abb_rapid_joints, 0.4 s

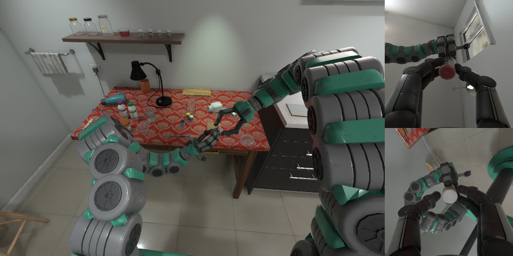R joints 22 11 -12 19 61 34 82, 559 -53 272, -27 74 -62, -33 -67 -66, 31, tips 0 -24 146, 12 23 146, -12 23 146. L joints -6 22 26 31 -114 -35 -78, 549 -30 250, 27 -74 62, 96 12 -27, 17, tips 0 17 145, 12 -15 146, -12 -19 147. Camera 33 9 738, 74 8 -67, 11 -99 0
T_ROB_R: MoveAbsJ [22.4,10.7,-11.9,19.5,61.5,34.3,82.2], vmax, fine, tool0;
T_ROB_R: g_MoveTo 30.5;
T_ROB_R: Set_thumb [0.0,-24.2,145.6];
T_ROB_R: Set_index [11.5,23.5,146.4];
T_ROB_R: Set_middle [-11.5,23.3,146.5];
T_ROB_L: MoveAbsJ [-6.1,21.6,26.1,30.6,-114.0,-34.6,-77.9], vmax, fine, tool0;
T_ROB_L: g_MoveTo 17.0;
T_ROB_L: Set_thumb [0.0,17.2,144.6];
T_ROB_L: Set_index [11.5,-15.2,146.0];
T_ROB_L: Set_middle [-11.5,-18.5,146.9];

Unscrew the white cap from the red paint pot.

T_ROB_R: g_MoveTo 7.6;
T_ROB_R: Set_thumb [0.0,-16.5,145.6];
T_ROB_R: Set_index [11.5,16.0,146.4];
T_ROB_R: Set_middle [-11.5,16.1,146.6];
T_ROB_L: g_MoveTo 1.8;
T_ROB_L: Set_thumb [0.0,-1.8,136.6];
T_ROB_L: Set_index [11.5,-4.3,142.2];
T_ROB_L: Set_middle [-11.5,1.5,138.9];
